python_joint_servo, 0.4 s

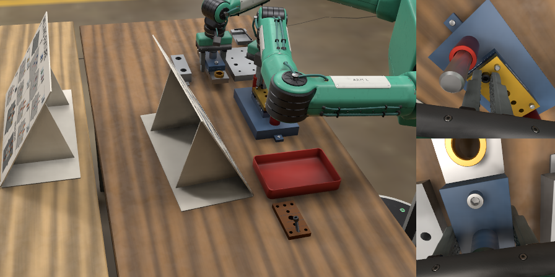R joints 91 26 -96 76 -88 85 -64, 701 -143 29, 0 0 -100, 92 39 0, 56. L joints 93 22 -88 105 93 -92 145, 524 19 90, 1 0 -100, -89 46 -1, 12. Torso joints 523. Camera 508 1461 958, 9 -79 -61, -99 -16 5
right.servo_j([1.595, 0.459, -1.667, 1.322, -1.535, 1.484, -1.114])
right.gripper.move(0.056)
left.servo_j([1.627, 0.392, -1.535, 1.830, 1.622, -1.609, 2.531])
left.gripper.move(0.012)
torso.move(0.523)

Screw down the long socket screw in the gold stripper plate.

right.servo_j([1.604, 0.462, -1.663, 1.330, -1.531, 1.492, -1.109])
right.gripper.move(0.046)
left.servo_j([1.616, 0.395, -1.523, 1.842, 1.616, -1.620, 1.620])
left.gripper.move(0.000)
